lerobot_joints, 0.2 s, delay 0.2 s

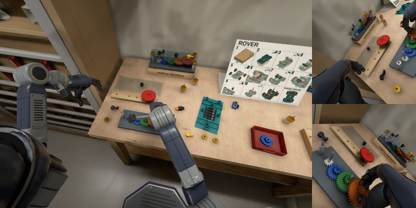R joints -64 20 24 89 -22 -73 22, 436 93 70, 0 0 -100, 96 29 0, 17, tips 15 31 124, 24 64 125, 6 64 124, -10 43 56, -22 42 51. L joints 79 37 -51 98 57 -90 -36, 439 387 163, 0 0 -100, -90 43 0, 90, tips 15 6 124, 24 -99 125, 7 -99 125, -10 -40 66, -21 -39 59. Torso joints 655. Base. Head 12 55. Camera 103 17 685, 56 12 -82, 21 -98 0
{"right_j1.pos": -64.3, "right_j2.pos": 20.2, "right_j3.pos": 24.1, "right_j4.pos": 89.4, "right_j5.pos": -22.5, "right_j6.pos": -73.2, "right_j7.pos": 22.3, "right_grip.pos": 18, "right_thumb_x.pos": 15.0, "right_thumb_y.pos": 31.2, "right_thumb_z.pos": 123.6, "right_index_x.pos": 23.8, "right_index_y.pos": 63.8, "right_index_z.pos": 124.7, "right_middle_x.pos": 5.6, "right_middle_y.pos": 63.7, "right_middle_z.pos": 124.2, "right_ring_x.pos": -10.1, "right_ring_y.pos": 42.6, "right_ring_z.pos": 55.7, "right_little_x.pos": -21.8, "right_little_y.pos": 41.9, "right_little_z.pos": 50.8, "left_j1.pos": 79.4, "left_j2.pos": 37.3, "left_j3.pos": -50.8, "left_j4.pos": 98.4, "left_j5.pos": 56.6, "left_j6.pos": -90.5, "left_j7.pos": -36.3, "left_grip.pos": 94, "left_thumb_x.pos": 15.1, "left_thumb_y.pos": 5.6, "left_thumb_z.pos": 124.3, "left_index_x.pos": 23.9, "left_index_y.pos": -99.1, "left_index_z.pos": 125.3, "left_middle_x.pos": 6.8, "left_middle_y.pos": -99.5, "left_middle_z.pos": 125.0, "left_ring_x.pos": -10.1, "left_ring_y.pos": -40.4, "left_ring_z.pos": 66.2, "left_little_x.pos": -21.4, "left_little_y.pos": -38.7, "left_little_z.pos": 59.5, "t1.pos": 654.8, "forward.pos": 0.0, "left.pos": 0.0, "turn_left.pos": 0.0, "pan.pos": 12.0, "tilt.pos": 55.0}

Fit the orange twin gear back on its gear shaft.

{"right_j1.pos": -64.3, "right_j2.pos": 19.8, "right_j3.pos": 24.1, "right_j4.pos": 88.9, "right_j5.pos": -22.4, "right_j6.pos": -72.5, "right_j7.pos": 22.5, "right_grip.pos": 0, "right_thumb_x.pos": 16.8, "right_thumb_y.pos": 48.0, "right_thumb_z.pos": 118.4, "right_index_x.pos": 21.6, "right_index_y.pos": 53.1, "right_index_z.pos": 121.6, "right_middle_x.pos": 6.6, "right_middle_y.pos": 55.9, "right_middle_z.pos": 121.9, "right_ring_x.pos": -10.6, "right_ring_y.pos": 42.2, "right_ring_z.pos": 56.1, "right_little_x.pos": -21.4, "right_little_y.pos": 41.9, "right_little_z.pos": 50.8, "left_j1.pos": 79.3, "left_j2.pos": 37.3, "left_j3.pos": -50.8, "left_j4.pos": 98.2, "left_j5.pos": 56.6, "left_j6.pos": -90.4, "left_j7.pos": -36.3, "left_grip.pos": 94, "left_thumb_x.pos": 15.2, "left_thumb_y.pos": 5.2, "left_thumb_z.pos": 124.3, "left_index_x.pos": 23.8, "left_index_y.pos": -99.7, "left_index_z.pos": 125.4, "left_middle_x.pos": 6.7, "left_middle_y.pos": -99.7, "left_middle_z.pos": 125.0, "left_ring_x.pos": -10.2, "left_ring_y.pos": -40.1, "left_ring_z.pos": 65.9, "left_little_x.pos": -21.8, "left_little_y.pos": -39.5, "left_little_z.pos": 58.7, "t1.pos": 654.7, "forward.pos": 0.0, "left.pos": 0.0, "turn_left.pos": 0.0, "pan.pos": 11.9, "tilt.pos": 55.0}
